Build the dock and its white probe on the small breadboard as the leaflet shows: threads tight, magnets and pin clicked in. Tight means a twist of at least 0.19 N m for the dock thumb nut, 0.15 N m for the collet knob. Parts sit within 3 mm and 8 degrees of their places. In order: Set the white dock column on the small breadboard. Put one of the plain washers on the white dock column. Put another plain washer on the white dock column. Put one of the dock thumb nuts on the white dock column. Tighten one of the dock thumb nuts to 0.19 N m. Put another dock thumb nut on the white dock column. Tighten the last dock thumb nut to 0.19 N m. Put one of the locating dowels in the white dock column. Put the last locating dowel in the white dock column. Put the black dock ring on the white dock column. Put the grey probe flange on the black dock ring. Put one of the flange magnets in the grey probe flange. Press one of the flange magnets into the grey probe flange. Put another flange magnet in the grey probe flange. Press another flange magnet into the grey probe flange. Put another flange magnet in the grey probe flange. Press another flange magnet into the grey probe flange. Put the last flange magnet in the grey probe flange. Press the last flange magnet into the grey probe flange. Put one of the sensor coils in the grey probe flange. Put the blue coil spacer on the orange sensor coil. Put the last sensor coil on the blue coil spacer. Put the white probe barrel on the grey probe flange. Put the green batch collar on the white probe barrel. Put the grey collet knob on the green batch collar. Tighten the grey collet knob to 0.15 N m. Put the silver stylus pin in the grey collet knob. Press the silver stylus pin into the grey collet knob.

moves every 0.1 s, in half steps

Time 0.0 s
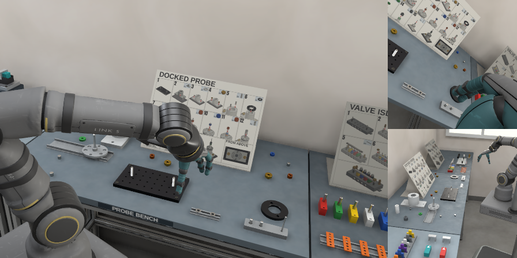C529 R512624412500600500556500583081t513490603i518589604m503590605e423574372

R501500501
B501503505
B503509518
B506518537
B508527553
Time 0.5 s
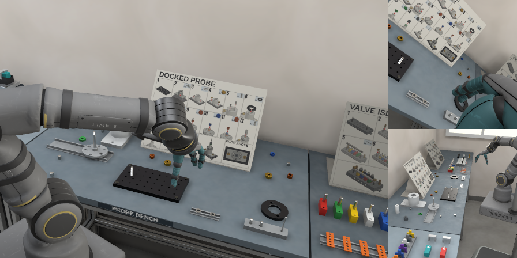C529 R507624421500600500551500586081t513490603i518589604m503590605e421574375

B510533564
B511535569
B511534568
B509530560
B507523546
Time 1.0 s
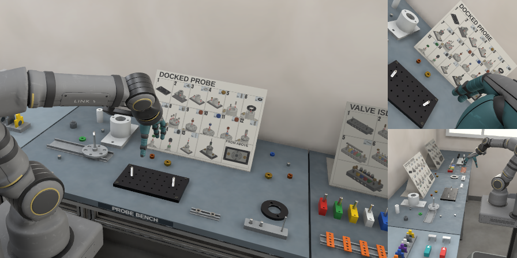C529 R485624447500600500532500595081t513490603i518589604m503590605e411574384

B504514528
hold
hold
hold
hold
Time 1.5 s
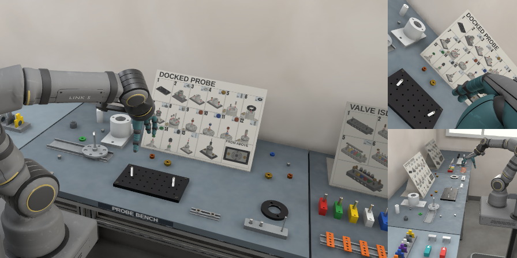C529 R480624452500600500528500596081t513490603i518589604m503590605e408574386

hold
R493506524500498500500
R485514552500494500500
R472524591500490500500
R464532620500486500500
